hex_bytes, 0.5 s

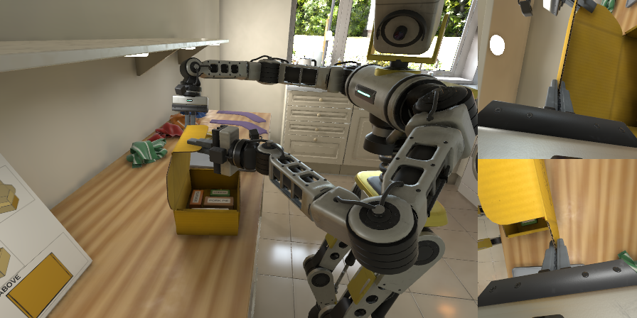R -153 302 887, -2 96 -29, -100 -3 -1, 2. L -110 257 677, -88 3 47, 3 100 0, 2. Base. Camera 487, 1 40 92, 100 -2 0

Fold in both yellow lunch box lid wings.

800800800800800800FF87EF889815B1A80B9B1FFF800800800
